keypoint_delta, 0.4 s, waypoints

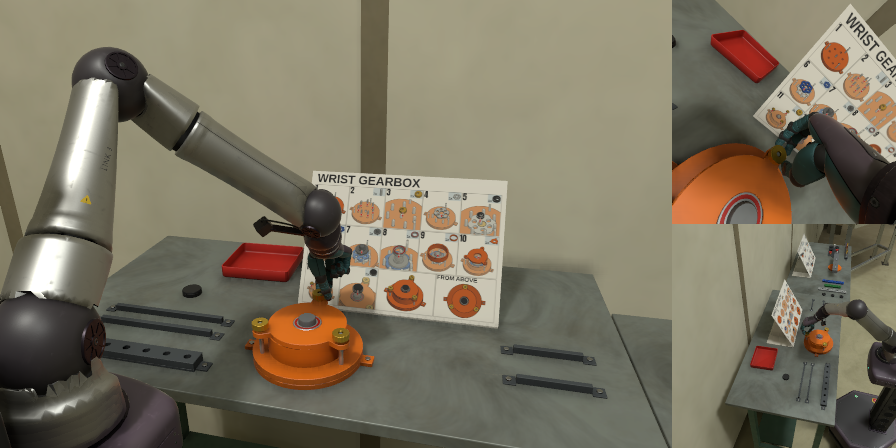R -34 499 914, 0 100 1, 13 -1 99, 11, tips 2 36 121, 25 65 126, 6 59 123, -10 40 59, -22 40 54. Base. Camera 586, -1 36 93, 100 1 0

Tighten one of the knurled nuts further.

R495500500493501478509501520t512487503i499506499m501512502r500500502l500500502 B500500500
